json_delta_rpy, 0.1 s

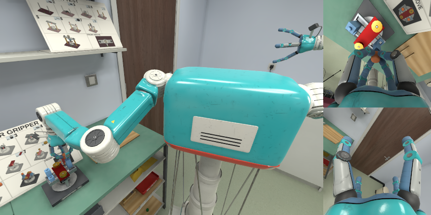R 363 -235 620, 31 94 -14, 94 -33 -8, 126, tips 0 -73 123, 72 0 123, 0 72 123, -72 0 123. L -219 637 173, -1 0 -100, 36 93 0, 15, tips 0 11 122, 16 0 122, 0 -17 122, -12 0 123. Base. Camera -559 65 668, 85 28 -45, 31 -95 1

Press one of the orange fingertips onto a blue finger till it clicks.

{"left": {"position": {"x": 0.0, "y": 0.0, "z": -1.2}, "grip": 0.00}}
